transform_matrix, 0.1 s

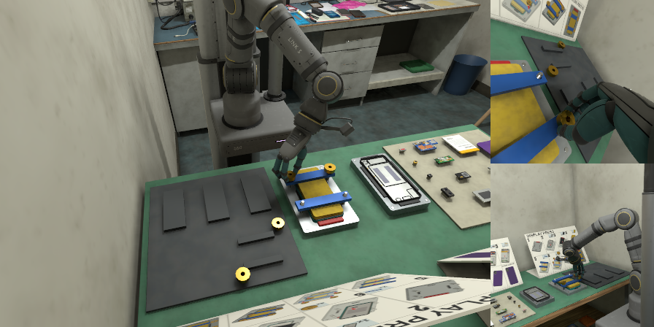R 454 34 857, 1 0 -100, 38 -93 0, 18, tips 12 23 104, 18 55 106, 2 53 105. Base. Camera 921 -167 1337, -74 14 -66, 22 97 -4
matrix: 0.926 0.378 0.006 0.454 0.378 -0.926 0.000 0.034 0.006 0.002 -1.000 0.857; gripper: 0.018; thumb: 0.012 0.023 0.104; index: 0.018 0.055 0.106; middle: 0.002 0.053 0.105
base: 0.000 0.000 0.000

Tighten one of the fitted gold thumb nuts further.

matrix: 0.928 0.372 0.006 0.455 0.372 -0.928 0.000 0.034 0.006 0.002 -1.000 0.858; gripper: 0.005; thumb: 0.014 0.026 0.104; index: 0.018 0.053 0.105
